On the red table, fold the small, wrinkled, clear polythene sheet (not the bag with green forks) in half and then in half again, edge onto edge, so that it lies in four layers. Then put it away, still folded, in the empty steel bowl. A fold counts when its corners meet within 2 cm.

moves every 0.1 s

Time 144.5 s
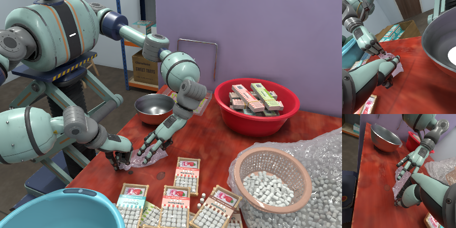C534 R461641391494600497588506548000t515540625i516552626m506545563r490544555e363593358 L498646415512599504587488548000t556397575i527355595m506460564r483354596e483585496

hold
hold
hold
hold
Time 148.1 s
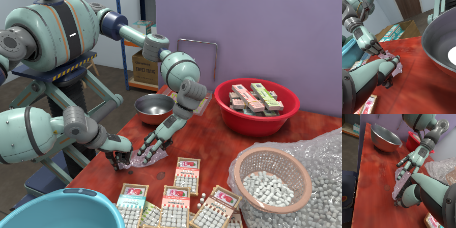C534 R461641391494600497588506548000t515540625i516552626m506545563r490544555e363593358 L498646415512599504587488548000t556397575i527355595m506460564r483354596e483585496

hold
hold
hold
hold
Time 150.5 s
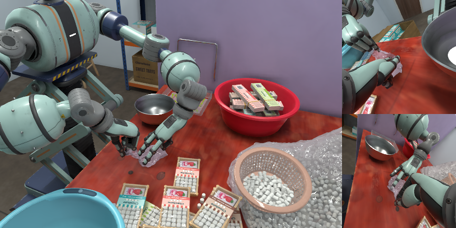C534 R467630395496600498588505548000t514541625i516552626m506545563r490544555e371594358 L498646415512599504587488548000t556397575i527355595m506460564r483354596e483585496

R508490505502500496500
R505494503502500497500
hold
hold
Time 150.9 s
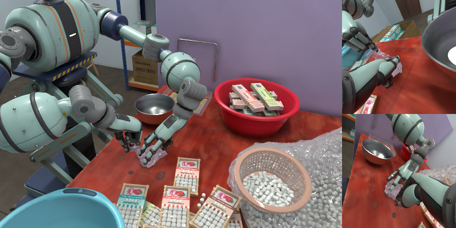C534 R470627396500600500588500548000t514540625i516552626m506545563r490544555e372595358 L498646415512599504587488548000t556397575i527355595m506460564r483354596e483585496

hold
hold
hold
hold
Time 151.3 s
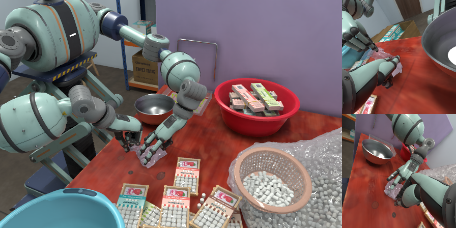C534 R470627396500600500588500548000t514540625i516552626m506545563r490544555e372595358 L498646415512599504587488548000t556397575i527355595m506460564r483354596e483585496

hold
hold
hold
hold
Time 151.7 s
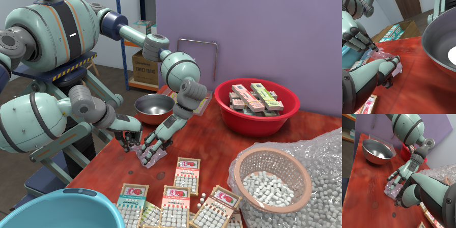C534 R470627396500600500588500548000t514541625i516552626m506545563r490544555e372595358 L498646415512599504587488548000t556397575i527355595m506460564r483354596e483585496

hold
hold
hold
hold
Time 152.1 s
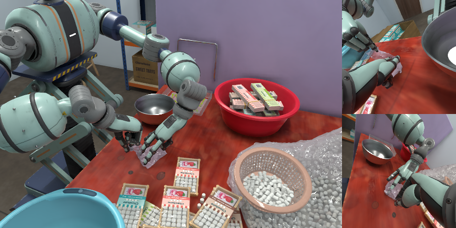C534 R470627396500600500588500548000t514541625i516552626m506545563r490544555e372595358 L498646415512599504587488548000t556397575i527355595m506460564r483354596e483585496

hold
hold
hold
hold
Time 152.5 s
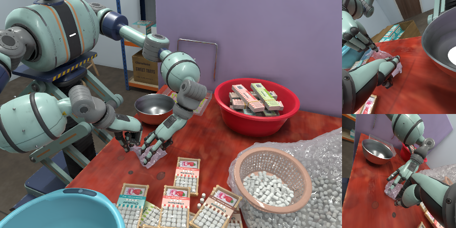C534 R470627396500600500588500548000t514541625i516553626m506545563r490544555e372595358 L498646415512599504587488548000t556397575i527355595m506460564r483354596e483585496

hold
R506498504
R512497507
R515497509
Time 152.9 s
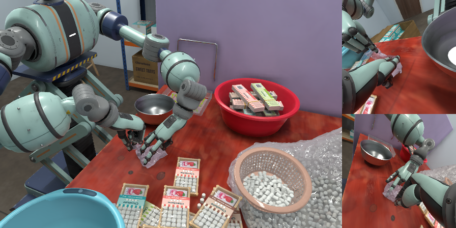C534 R472627397499600500588500548000t514541625i516553626m506545563r490544555e375596359 L498646415512599504587488548000t556397575i527355595m506460564r483354596e483585496

R515498509
R514501509
R513502508
R512503508
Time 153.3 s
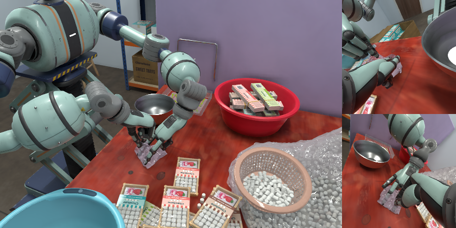C534 R479627401499600500588500548000t515541625i516553626m506545563r490544555e383599361 L498646415512599504587488548000t556397575i527355595m506460564r483354596e483585496

R511503507
R507502504
hold
hold
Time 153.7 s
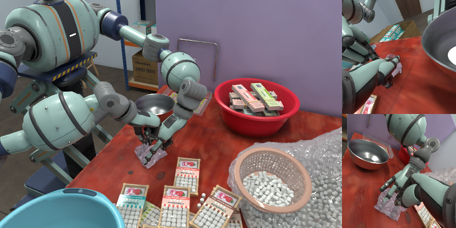C534 R482628403499600500588501548000t515541625i516553626m506545563r490544555e387601362 L498646415512599504587488548000t556397575i527355595m506460564r483354596e483585496

hold
hold
R499499501
hold
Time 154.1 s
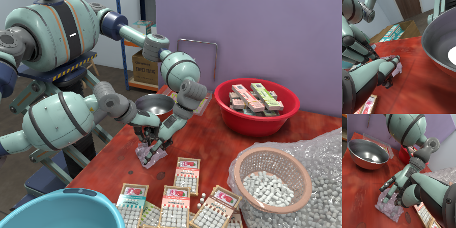C534 R482628403500600500588500548000t515541625i516553626m506545563r490544555e387601362 L498646415512599504587488548000t556397575i527355595m506460564r483354596e483585496

hold
hold
hold
hold
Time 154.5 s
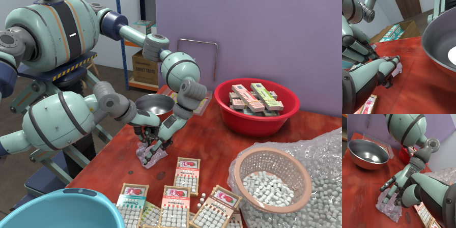C534 R482628403500600500588500548000t515541625i516553626m506545563r490544555e387601362 L498646415512599504587488548000t556397575i527355595m506460564r483354596e483585496

hold
hold
hold
hold
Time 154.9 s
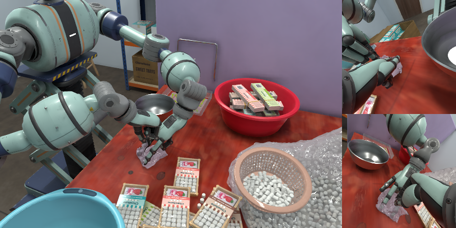C534 R482628403500600500588500548000t515541625i516553626m506545563r490544555e387601362 L498646415512599504587488548000t556397575i527355595m506460564r483354596e483585496

hold
hold
hold
hold
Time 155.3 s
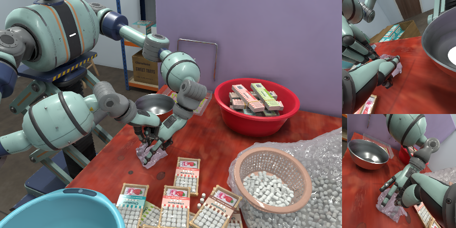C534 R482628403500600500588500548000t515541625i516553626m506545563r490544555e387601362 L498646415512599504587488548000t556397575i527355595m506460564r483354596e483585496

hold
hold
hold
hold
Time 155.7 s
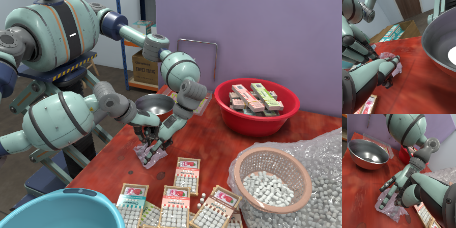C534 R482628403500600500588500548000t514541625i516553626m506545563r490544555e387601362 L498646415512599504587488548000t556397575i527355595m506460564r483354596e483585496

hold
hold
hold
hold
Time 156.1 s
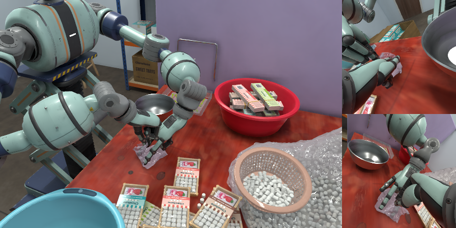C534 R482628403500600500588500548000t514541625i516553626m506545563r490544555e387601362 L498646415512599504587488548000t556397575i527355595m506460564r483354596e483585496

hold
hold
hold
hold
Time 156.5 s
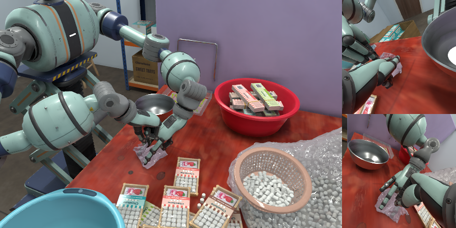C534 R482628403500600500588500548000t514541625i516553626m506545563r490544555e387601362 L498646415512599504587488548000t556397575i527355595m506460564r483354596e483585496

hold
hold
hold
hold
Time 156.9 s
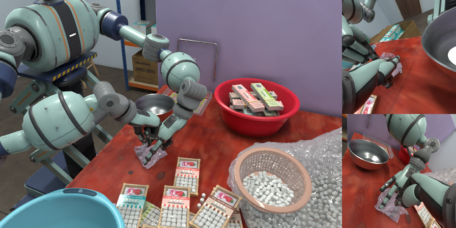C534 R482628403500600500588500548000t514541625i516553626m506545563r490544555e387601362 L498646415512599504587488548000t556397575i527355595m506460564r483354596e483585496

hold
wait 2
Rt502513496i502486495
Rt502506498i501494498m500499503r500498503
Rt501494499i499506500m500498507r500499505
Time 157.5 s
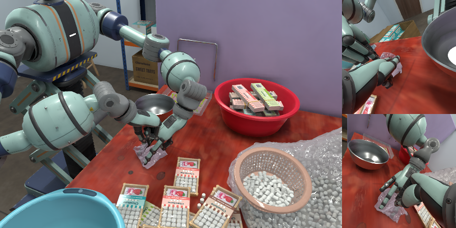C534 R482628403500600500588500548000t514540626i516552626m506544564r490543556e387601362 L498646415512599504587488548000t556397575i527355595m506460564r483354596e483585496

Rt501489499i498516501m500500507r500498507
Rt501489499i498519501m500500506r500499506
Ri499512499m500500505r500499505
Rt500497500i500502499r500499503
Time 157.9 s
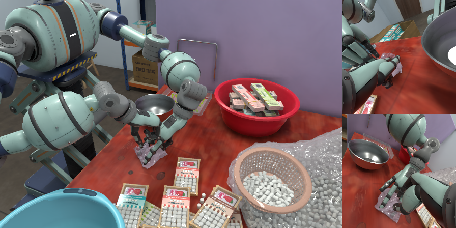C534 R482628403500600500588500548011t515528624i515565626m506543573r490541564e387601362 L498646415512599504587488548000t556397575i527355595m506460564r483354596e483585496

Ri500501499m500500502
hold
hold
R499499500
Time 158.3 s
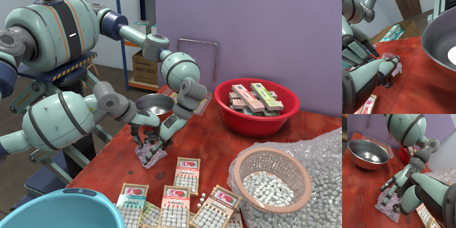C534 R482628403500600500588500548011t515528625i516564625m506543574r490540566e387601362 L498646415512599504587488548000t556397575i527355595m506460564r483354596e483585496

R498495500i499503501
R497490499
R494486497
R491486496i500499500
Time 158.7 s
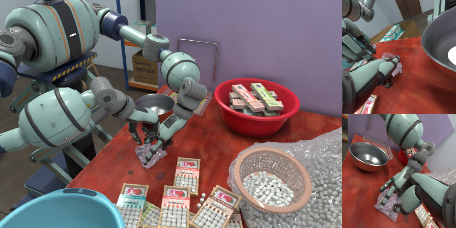C534 R481624402500600500588500548012t515528625i515567626m506543575r490540566e387599361 L498646415512599504587488548000t556397575i527355595m506460564r483354596e483585496

R488488495
R489492495
R493496497
hold
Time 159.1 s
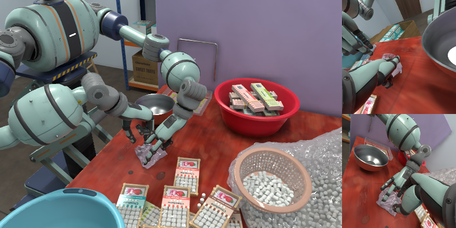C534 R477621400500600500588500548012t515528625i515566626m506543575r490540566e383597360 L498646415512599504587488548000t556397575i527355595m506460564r483354596e483585496

hold
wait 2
R499499500
hold
R498500499 L498500503
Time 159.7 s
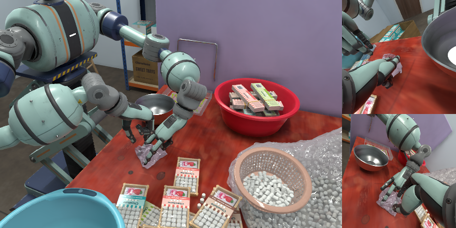C534 R478621400500600500588500548012t515528625i515566626m506543575r490540566e383597360 L498646415512599504587488548000t556397575i527355595m506460564r483354596e483585496

R494502498e501499500 L499498504
R491504497 L501496505
R490504496 L504494507
R491504496 L506493508
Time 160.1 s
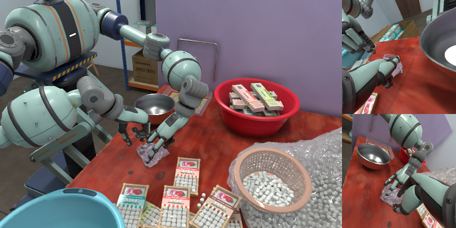C534 R474623399500600500588500548012t515528625i515566626m506543575r490540566e379595359 L501644416513599505587486548000t556397575i527356597m506460564r483356598e484584496

R491503495 L508492509
R490503496 L509493510
R501498503 L493501501
hold
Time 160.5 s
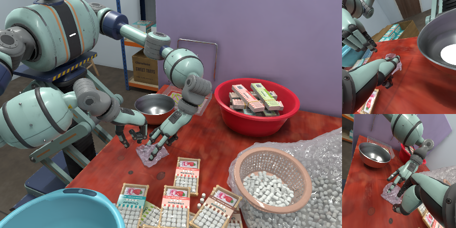C534 R474623399500600500588500548012t515528625i515566626m506543574r490540566e376595359 L501644416513599505587487548000t556397575i527356597m506460564r483356599e484584497

hold
hold
R499499500
hold
